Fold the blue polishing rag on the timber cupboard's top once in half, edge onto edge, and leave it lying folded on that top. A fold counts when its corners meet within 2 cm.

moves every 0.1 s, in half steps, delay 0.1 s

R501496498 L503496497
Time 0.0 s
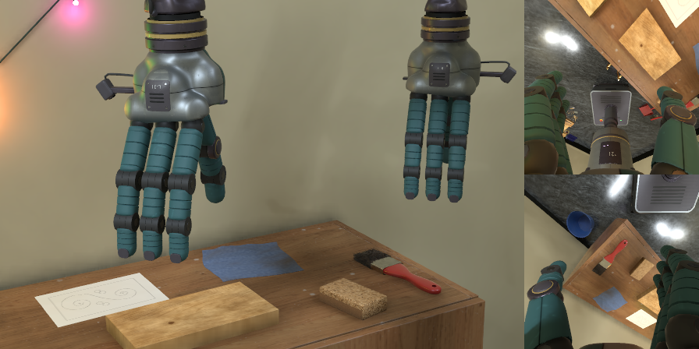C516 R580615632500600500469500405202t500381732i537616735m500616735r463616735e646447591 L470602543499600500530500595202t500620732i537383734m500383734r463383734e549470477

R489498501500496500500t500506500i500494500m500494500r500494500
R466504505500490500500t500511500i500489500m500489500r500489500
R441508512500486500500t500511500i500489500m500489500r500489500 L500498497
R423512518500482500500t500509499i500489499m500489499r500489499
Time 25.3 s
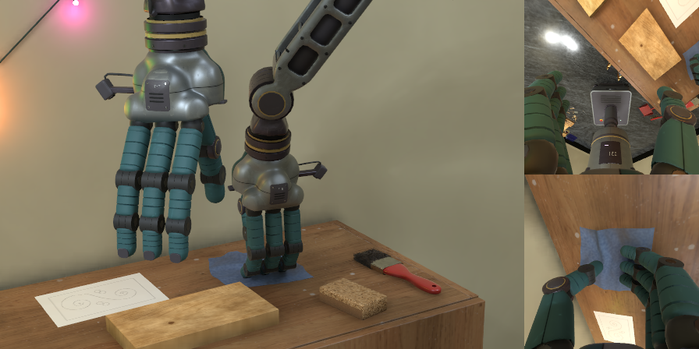C516 R496662650492597524532526409037t500466732i537531734m500531734r463531734e575496600 L470602543499600500530500595202t500620732i537383734m500383734r463383734e550470477

R503494503494500498500
R505486507480500493500
R507480514468500491500
R507478517465500491500r500499500
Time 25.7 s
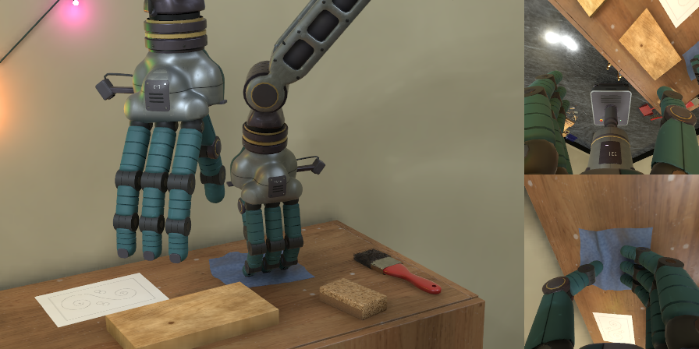C516 R497661651496599516533516407037t500466732i537531735m500531734r463534735e578499605 L470602543499600500530500595202t500620732i537383734m500383734r463383734e550470477

R505482510473514495500r500498499
R502490501484540500500
R500494497496570502500
R501496496500592500500r500499500 L501496496
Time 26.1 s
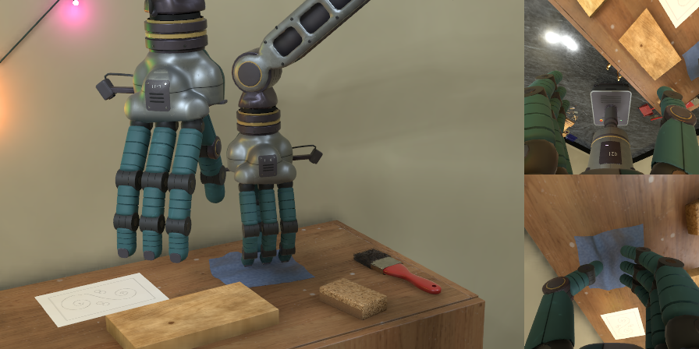C516 R498659652500600499513499401037t500466732i537531735m500531734r463532734e582507615 L470602543499600500530500595202t500620732i537383734m500383734r463383734e550469477

R501494496501602498500
R501494498501606498500
R501496498501606498500
R501496498501604498500
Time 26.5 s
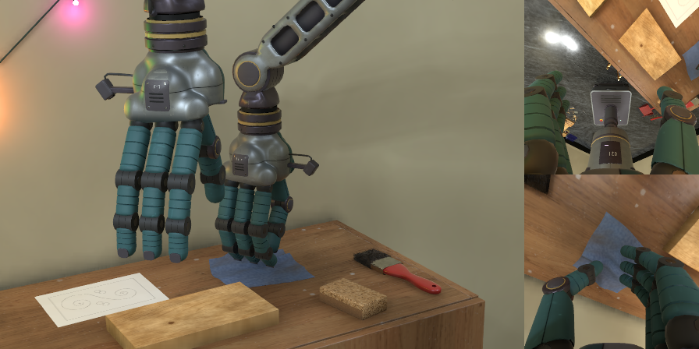C516 R498659652500600500439500421037t500466732i537531735m500531734r463531734e578505610 L470602543499600500530500595202t500620732i537383734m500383734r463383734e550469477

R500496497501604498500
R501494496500604500500 L503496497
R503496497500604500500
R501496498500604497500e465514464
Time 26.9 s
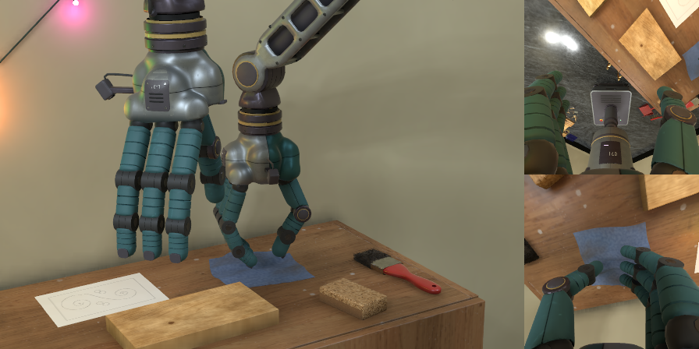C516 R498659652499600500400499490037t500466732i537531735m500531734r463531734e574503603 L470602543500600500530500595202t500620732i537383734m500383734r463383734e550469477

R501496496500604497500
R500494497501604498500
R501496498501604498500
R503496497500604500500
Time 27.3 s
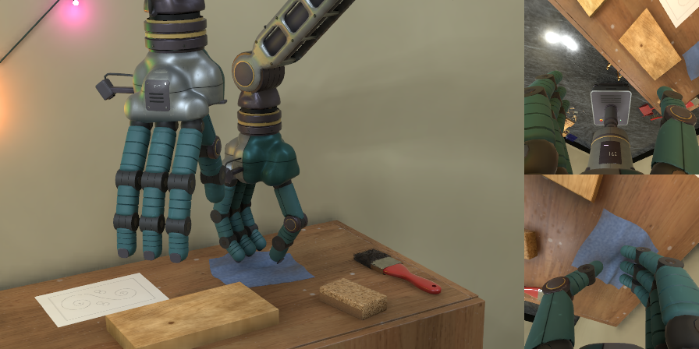C516 R498659653500600500425500566037t500466732i537531735m500531734r463531734e568503595 L470602543499600500530500595202t500620732i537383734m500383734r463383734e550469477

R501496496500604500500
R503496497500604500500
R500496497501604498500
R501496498501604498500e466526463
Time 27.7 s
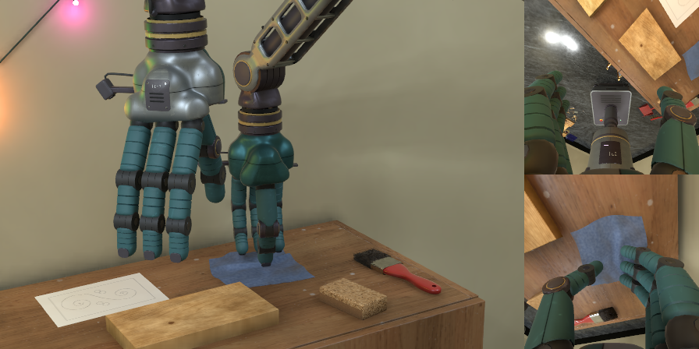C516 R498659653500600500496500600037t500466732i537531735m500531734r463531734e563505589 L470602543499600500530500595202t500620732i537383734m500383734r463383734e550469477

R501498496500604500500
R501496498500604500500
R501496498501596498500
R501496498501584498500
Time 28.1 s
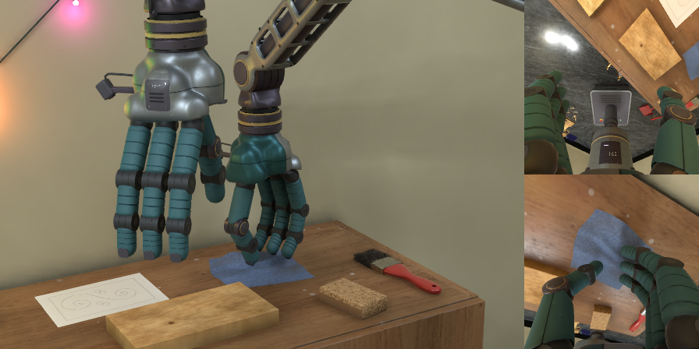C516 R498659653500600499569501572037t500466732i537531735m500531734r463531734e557508581 L470602543499600500530500595202t500620732i537383734m500383734r463383734e550469477

R501500496501564498500
R503506497501544498500
R501506498502526501500
R501502498502510501500
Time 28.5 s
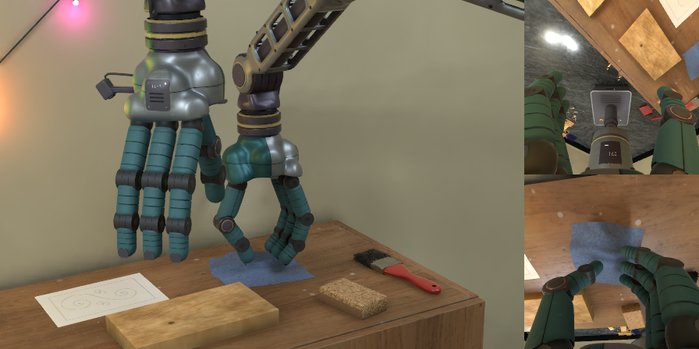C516 R498660652500600499594500534037t500466732i537531735m500531734r463531734e554511577 L470602543499600500530500595202t500620732i537383734m500383734r463383734e550469477

R501496498
hold
hold
R503498497
R503502497
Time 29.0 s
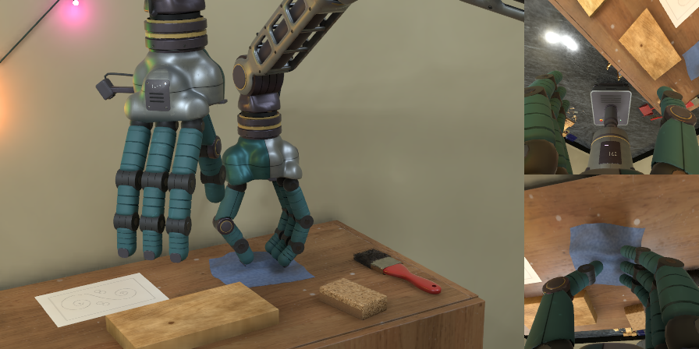C516 R498661652500600500595500532037t500466732i537531735m500531734r463531734e554511576 L470602543499600500530500595202t500620732i537383734m500383734r463383734e550469477

R503504497
R503506497
R503506497
R501504498
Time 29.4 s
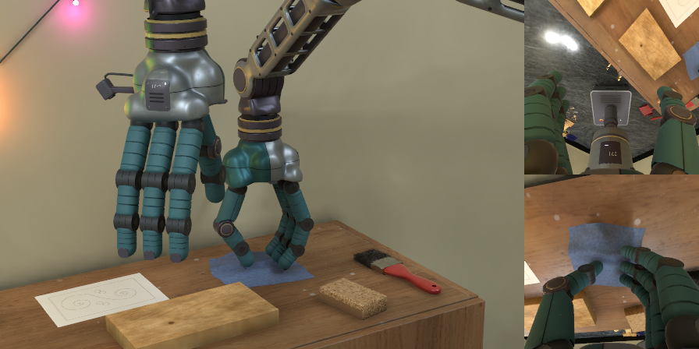C516 R498662652500600500595500533037t500466732i537531735m500531734r463531734e554512577 L470602543499600500530500595202t500620732i537383734m500383734r463383734e550469477

R501502498
R503504497
R503504497
R503496497
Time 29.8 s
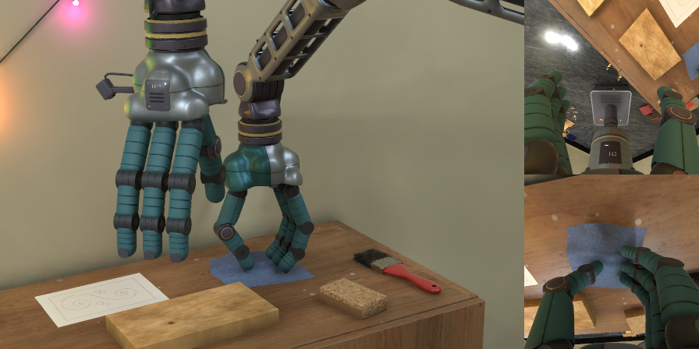C516 R498664652500600500595500533037t500466732i537531734m500531734r463531734e553513577 L470602543499600500530500595202t500620732i537383734m500383734r463383734e550469477

hold
R501496498
hold
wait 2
R501498498
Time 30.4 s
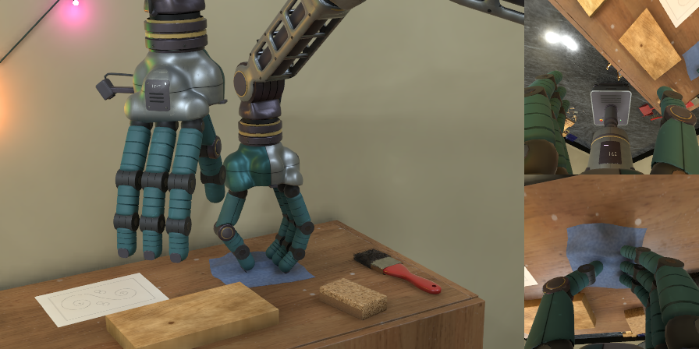C516 R498664652500600500595500533037t500466732i537531734m500531734r463531734e553513577 L470602543499600500530500595202t500620732i537383734m500383734r463383734e550469477

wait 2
R500498497t500503500i500498500m500498500r500497500
R498500496t500505500i500495500m500495500r500495500
R495500496
R494500495t500504500i500496500m500496500r500496500
R494498495i500499500m500499500r500499500
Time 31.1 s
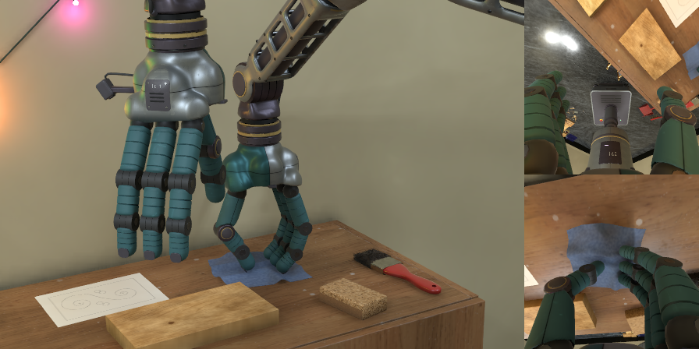C516 R498664652500600500595500533030t500470732i537528734m500528734r463527734e553514577 L470602543499600500530500595202t500620732i537383734m500383734r463383734e550469477

R497500495t500505498i500498499m500498499r500497499
Rt500507498i500497499m500497499r500496499
Ri500497499m500497499
hold
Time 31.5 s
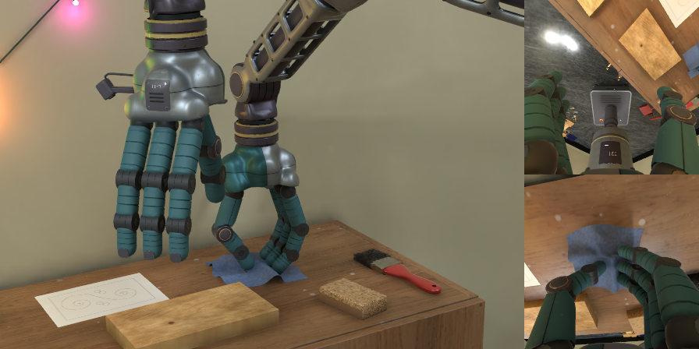C516 R497664652500600500595500533022t500475730i537525733m500525734r463525734e553514577 L470602543499600500530500595202t500620732i537383734m500383734r463383734e550469477

Ri500498500m500498500r500498500
Rt500500501r500499500
Rt500499501i500500501m500500501r500500501
R504496498t500496501i500503501m500503501r500503501
R507498498t500490501i500507501m500507501r500508501
R508498499t500487502i500510501m500510501r500511501
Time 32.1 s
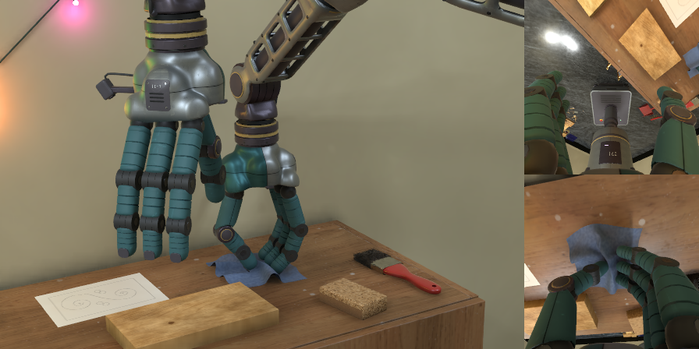C516 R497664652500600500595500533017t500477730i537523734m500523734r463522734e553514577 L470602543499600500530500595202t500620732i537383734m500383734r463383734e550469477

R508498499t500488501i500510501m500510501r500511501
R508498499t500490501i500508501m500508501r500508501
R508500499t500493501i500506501m500506501r500506501
Rt500495500r500504500
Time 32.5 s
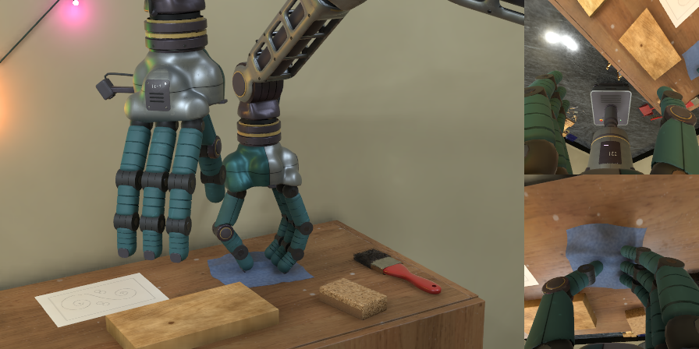C516 R498664652500600500595500533039t500465732i537532734m500532734r463532735e553513577 L470602543499600500530500595202t500620732i537383734m500383734r463383734e550469477

R504498498t500497500
R504492498t500499500m500502500r500501500
R503482500t500504500i500499500m500498500r500497500
R499476507t500508498i500496499m500495499r500495499
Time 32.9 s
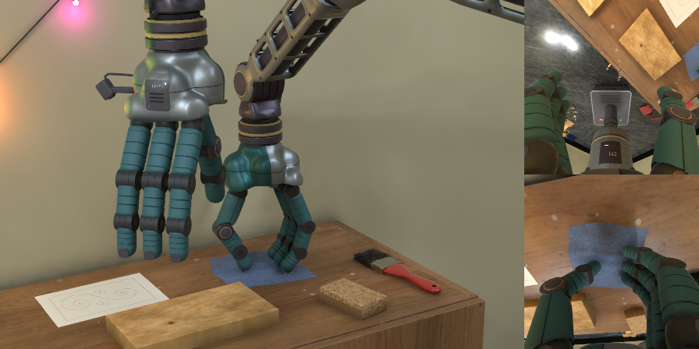C516 R498664652500600500595500533046t500461732i537535735m500535735r463536735e554513577 L470602543499600500530500595202t500620732i537383734m500383734r463383734e550469477

R497474516t500509498i500494499m500494499r500494499
R493484526t500507498
R491492529t500497501i500501500m500502500r500502500
R492500525r500503501
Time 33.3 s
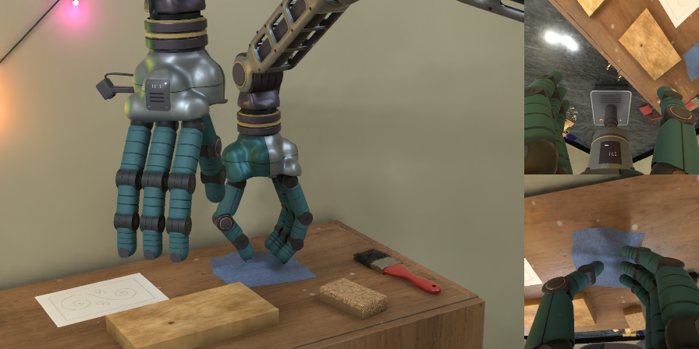C516 R497660656500600500595500533033t500469730i537531734m500530734r463530734e554513579 L470602543499600500530500595202t500620732i537383734m500383734r463383734e550469477

R494500516
hold
hold
R500494497
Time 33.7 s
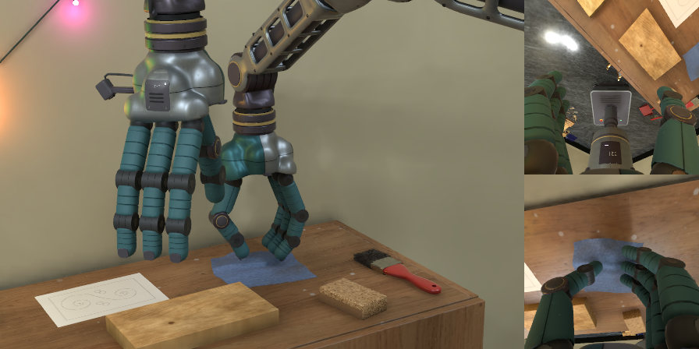C516 R496661660501600499595500533040t500465731i537533734m500533734r463533735e554517582 L470602543499600500530500595202t500620732i537383734m500383734r463383734e550469477

hold
Rt500502500i500498500m500498500r500498500
R503498503t500501500i500499500m500500501r500499500
R503498505t500504499i500498500m500498500r500497499
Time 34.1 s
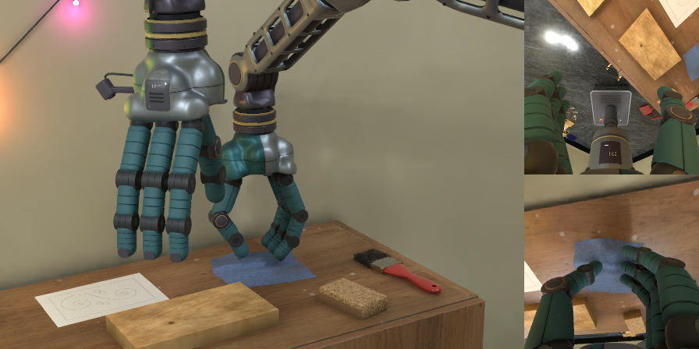C516 R496661660500600500595500533039t500465731i537532734m500533734r463532735e554517582 L470602543499600500530500595202t500620732i537383734m500383734r463383734e550469477

R505498507t500499500i500501500m500501500r500499500
R503500505t500502500i500499500m500498500r500498500
R503504503t500500501r500500501
R503506500t500501500m500499500r500499500
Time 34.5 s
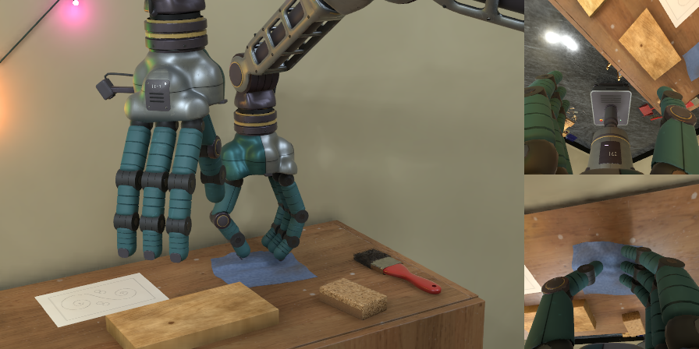C516 R496661662500600500595500533037t500466731i537532734m500532735r463531734e555518583 L470602543499600500530500595202t500620732i537383734m500383734r463383734e550469477

R501506498m500499500r500501500
R501504498r500500499
R503504497
R503504497
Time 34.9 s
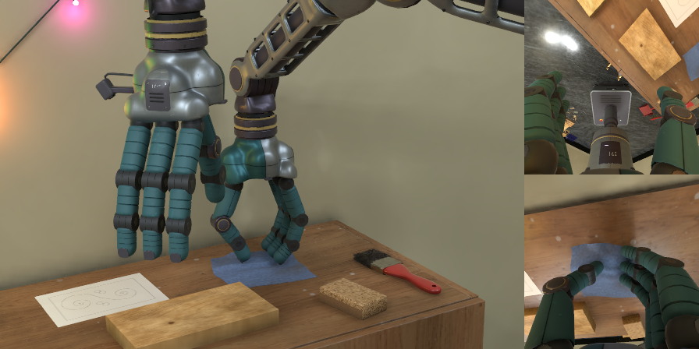C516 R496663662500600500595500533036t500467731i537531734m500531735r463531734e555519584 L470602543499600500530500595202t500620732i537383734m500383734r463383734e550469477

R501504496t500500501r500500501
R501496496
Ri500500501
R501496498t500499500
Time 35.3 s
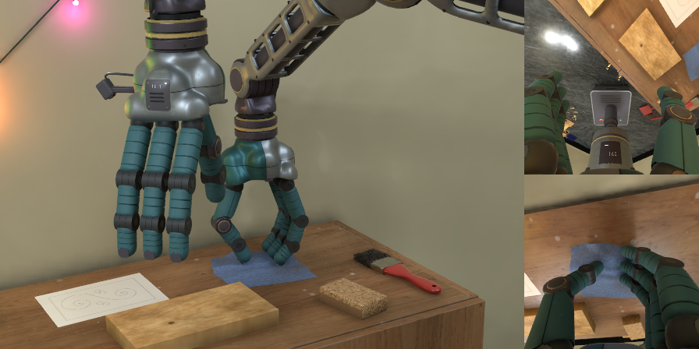C516 R496664662500600500595500533035t500467732i537531734m500531734r463531735e554520584 L470602543499600500530500595202t500620732i537383734m500383734r463383734e550469477

Rt500499500
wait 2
R501498496
R503500497
hold
R501500498
Ri500501500
Rr500500499
